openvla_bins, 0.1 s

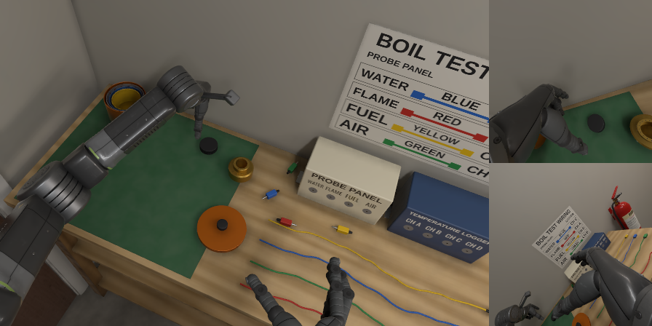R 69 153 544, -23 -70 68, 97 -12 20, 96, tips 15 -12 123, 21 106 124, 4 106 125, -13 107 122, -28 104 102. L -106 -117 1001, -4 57 82, -13 81 -57, 71, tips 15 12 123, 15 -105 124, 6 -44 74, -10 -41 66, -21 -39 59. Base. Camera 887, 7 -56 -82

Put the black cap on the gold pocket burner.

128 128 128 128 128 128 255 128 128 128 128 128 128 128 128 128 128 128 128 128 128 128 131 130 129 127 128 131 189 128 128 128 128 128 128 128 128 128 128 128 128 128 128 128 128 128 128
